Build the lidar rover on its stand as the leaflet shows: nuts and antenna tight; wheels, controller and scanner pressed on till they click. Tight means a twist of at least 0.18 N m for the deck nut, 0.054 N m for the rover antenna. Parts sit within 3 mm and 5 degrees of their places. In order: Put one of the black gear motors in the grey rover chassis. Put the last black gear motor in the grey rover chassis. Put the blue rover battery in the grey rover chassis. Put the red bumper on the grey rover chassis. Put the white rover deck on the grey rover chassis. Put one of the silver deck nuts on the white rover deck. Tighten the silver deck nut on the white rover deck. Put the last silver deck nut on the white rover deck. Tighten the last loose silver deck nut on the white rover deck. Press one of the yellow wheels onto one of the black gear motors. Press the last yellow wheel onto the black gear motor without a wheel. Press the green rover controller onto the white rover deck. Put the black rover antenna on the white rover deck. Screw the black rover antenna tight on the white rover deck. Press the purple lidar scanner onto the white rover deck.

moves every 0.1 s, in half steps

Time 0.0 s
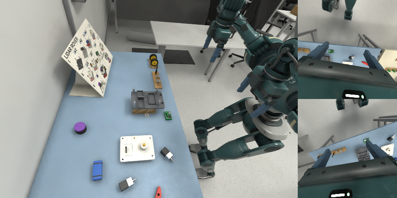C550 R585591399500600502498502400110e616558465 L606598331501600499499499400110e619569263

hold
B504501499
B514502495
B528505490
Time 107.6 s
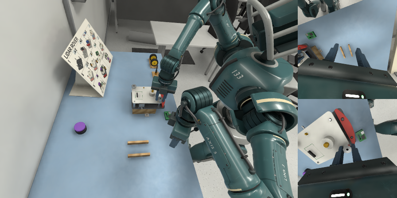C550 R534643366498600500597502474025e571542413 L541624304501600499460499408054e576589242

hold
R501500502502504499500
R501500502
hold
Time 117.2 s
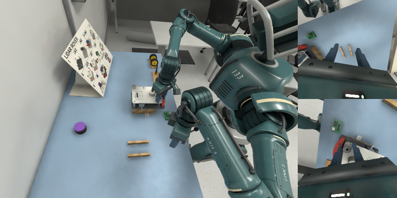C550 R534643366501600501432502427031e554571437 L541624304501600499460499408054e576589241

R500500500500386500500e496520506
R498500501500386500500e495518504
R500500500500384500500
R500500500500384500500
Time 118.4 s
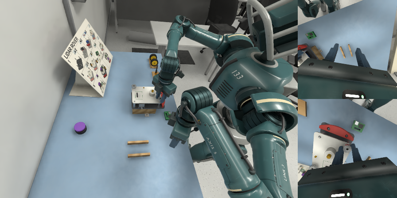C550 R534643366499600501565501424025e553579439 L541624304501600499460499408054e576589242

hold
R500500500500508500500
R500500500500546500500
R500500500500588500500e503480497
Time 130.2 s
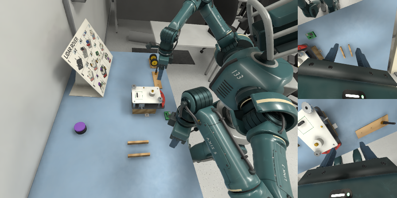C550 R534631405500600498509502600074e575552463 L541624304501600499460499408054e576589241

R499510603500436500500e541536579
R499514603500438500500
R498516606502438499500
R495516605502438499500
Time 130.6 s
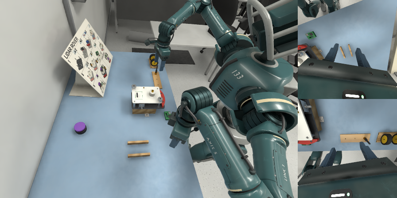C550 R533633424500600498469502595074e585561479 L541624304501600499460499408054e576589241

R495516605500438500500
R496520607500438500500
R496520607502438499500
R498522606502438499500
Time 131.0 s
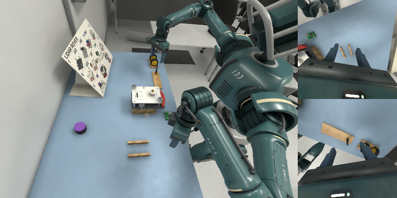C550 R532637450502600498427502568074e594570490 L541624304501600499460499408054e576589241

R499524603500438500500
R498526601500438500500
R496528602503438501500
R498530600503440501500
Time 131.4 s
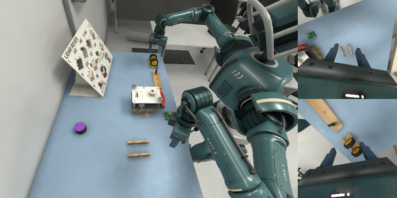C550 R532642469502600499406502534074e602578496 L541624304501600499460499408054e576589241

R498532595500442500500
R499532580500452500500
R498528556500464500500
R499522537501478502500
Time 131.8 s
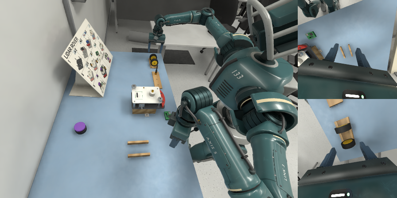C550 R531649489502600500400502494074e605582498 L541624304501600499460499408054e576589242

R499516520503488501500
R499508509
R499502503500498500500
R500500500
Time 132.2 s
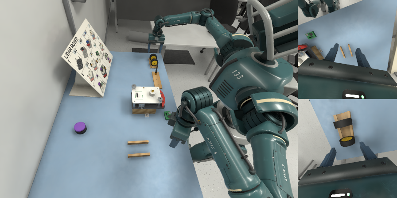C550 R531652491502600500401502489074e605583498 L541624304501600499460499408054e576589242

hold
hold
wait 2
R499516498
R499532498500502500500
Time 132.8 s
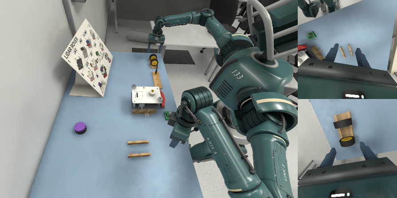C550 R531652491501600500401501489074e605584498 L541624304501600499460499408054e576589242

R499540498
R499538498
R499536498
R498532501
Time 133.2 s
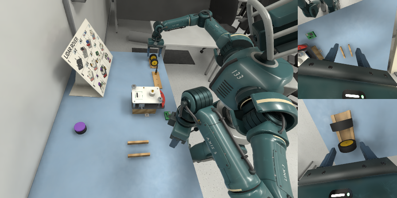C550 R531661491502600500401502490074e603586498 L541624304501600499460499408054e576589242

R498526501
R500518500
R500508500
hold
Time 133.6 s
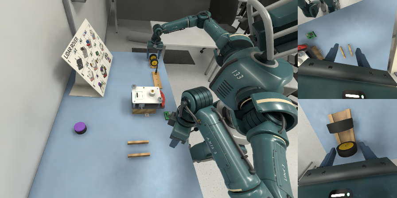C550 R531665491502600500401502490074e602587497 L541624304501600499460499408054e576589242

hold
R500500500500500500460
R500500500500500500460
R500500500500500500460
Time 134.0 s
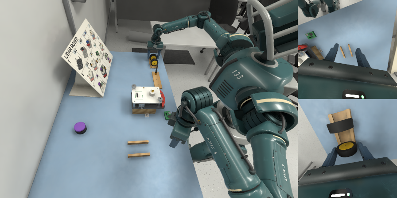C550 R531665491502600500401502490060e602587497 L541624304501600499460499408054e576589242

R500500500500500500460
R500500500500500500490
R500500500500500500490
R500500500500500500490
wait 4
R500478500
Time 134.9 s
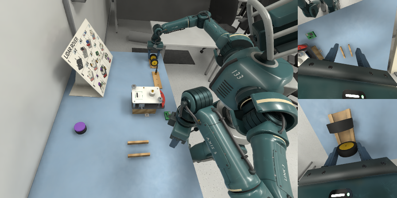C550 R531665491502600500401502490057e602587497 L541624304501600499460499408054e576589242

R501452497
R496428484
R490418468
R480420443
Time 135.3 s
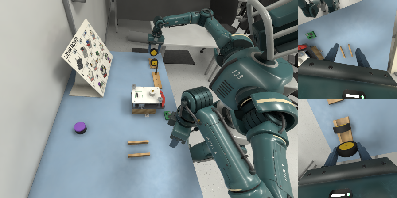C550 R530651488501600500401501490057e604584497 L541624304501600499460499408054e576589242

R479434422
R476452411
R476468404
R476480398
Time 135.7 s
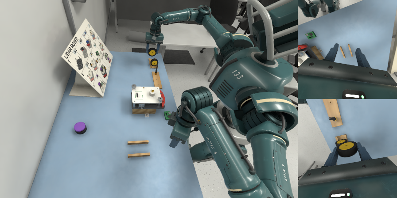C550 R524640467502600501401502490057e596579494 L541624304501600499460499408054e576589242

R475488396
R473494397e442478460
R471498396e437478453
R471504397500500500500e438486451
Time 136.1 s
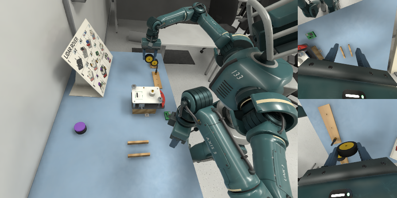C550 R519639445502600501401502490057e584574485 L541624304501600499460499408054e576589242

R472512395e437492447
R472516395e437496441
R471516397e440500438
R471520397e442506432
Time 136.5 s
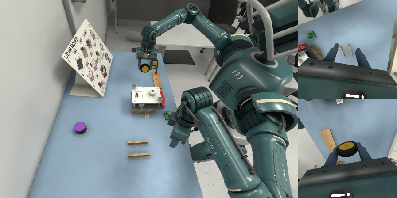C550 R513642423502600501401502490057e570573473 L541624304501600499460499408054e576589242

R473524397e445508429
R476532400e449514428
R479536407e454518430
R485538433
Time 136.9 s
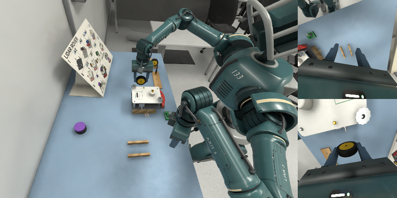C550 R508649402502600501401502490057e559576457 L541624304501600499460499408054e576589242

R490532457
R496520474
R501508480
R500502489
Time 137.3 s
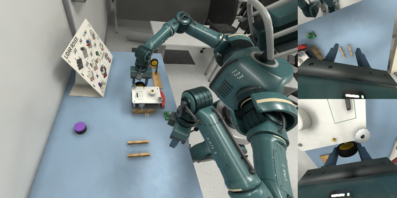C550 R508653397502600501401502490057e556579451 L541624304501600499460499408054e576589241

R500500496
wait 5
R500500500
R501500497
R500500496
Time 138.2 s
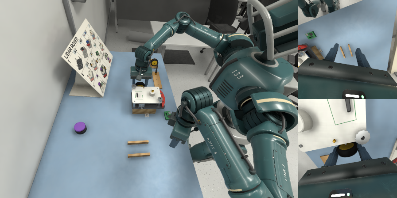C550 R508653396502600501401502490057e556579451 L541624304501600499460499408054e576589241

R500500494
R500500496
R500500496
hold
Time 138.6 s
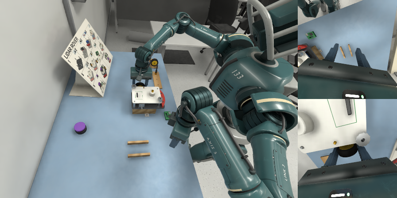C550 R508653395502600501401502490057e556579450 L541624304501600499460499408054e576589241

hold
hold
R502500493
R501500487
R502500484
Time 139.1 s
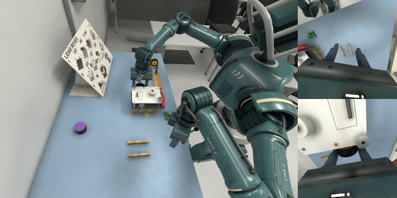C550 R508653394502600501401502490057e555579449 L541624304501600499460499408054e576589241

R501500487
R501500491
R500500494
R499500498
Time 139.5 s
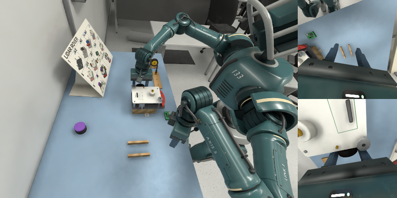C550 R508653393502600501401502489057e555579448 L541624305501600499460499408054e576589242

R499500503
R498500507
R499500509
hold
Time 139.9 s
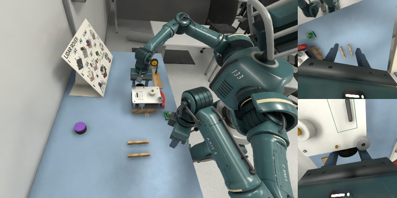C550 R508653393502600500401502489057e555579449 L541624304501600499460499408054e576589241

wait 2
R500500504
R501500502500500500514
R501500502500502500510
hold
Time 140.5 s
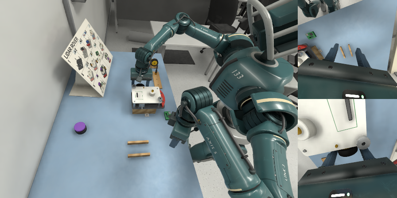C550 R508653394502600500400502490067e555579449 L541624305501600499460499408054e576589242

hold
hold
hold
R499480503
R500460504
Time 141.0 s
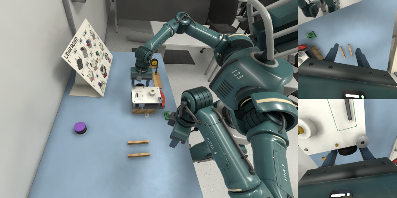C550 R508650394502600500400502490067e555579449 L541624304501600499460499408054e576589241

R498446505
R498446505500498500500
R499450509500496500500
R503458518500492500507
